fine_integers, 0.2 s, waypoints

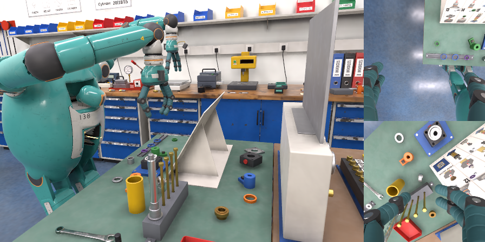R 497 -109 271, 0 0 -100, 53 85 0, 39, tips 0 -31 146, 12 25 147, -12 26 147. L 344 420 362, 0 0 -100, 0 -100 0, 126, tips 0 75 145, 12 -74 147, -12 -74 147. Base. Camera 856 -838 457, -34 90 -26, 94 34 -4
49703,-10893,27102,-8692,-30135,-34,3945,0,-3102,14579,1152,2506,14675,-1152,2600,14671,34364,41981,36244,-31404,-3,-14,12610,0,7512,14545,1151,-7406,14655,-1151,-7406,14655,0,0,0

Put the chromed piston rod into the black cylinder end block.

51445,-15778,27302,-10257,-29640,-39,2992,0,-2802,14579,1151,2406,14675,-1151,2500,14671,34385,41974,36309,-31402,0,-31,12610,0,7513,14545,1152,-7405,14655,-1151,-7405,14655,1,-19,-1
